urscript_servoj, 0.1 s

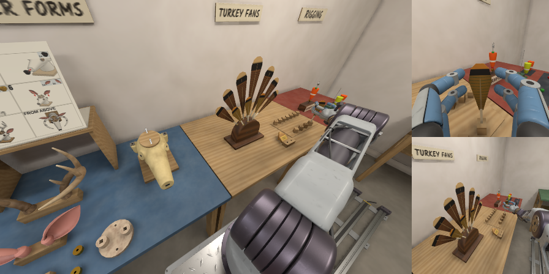R joints 80 77 47 124 51 -47, 590 -906 162, 76 -65 -1, -65 -76 0, 54, tips 18 -35 147, 18 35 147, -18 34 147, -18 -35 147. Torso joints 430. Base. Camera 276 147 590, 65 -38 -65, -51 -86 0
servoj([1.4035, 1.3475, 0.8275, 2.1587, 0.8865, -0.8127])
rq_move(146)
set_thumb([0.018, -0.035, 0.147])
set_index([0.018, 0.035, 0.147])
set_middle([-0.018, 0.034, 0.147])
set_ring([-0.018, -0.035, 0.147])
set_torso([0.430])
set_base([0.000, 0.000, 0.0000])

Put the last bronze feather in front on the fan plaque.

servoj([1.4014, 1.3522, 0.8168, 2.1566, 0.8817, -0.8077])
rq_move(150)
set_thumb([0.018, -0.034, 0.147])
set_index([0.018, 0.033, 0.147])
set_middle([-0.018, 0.032, 0.147])
set_ring([-0.018, -0.033, 0.147])
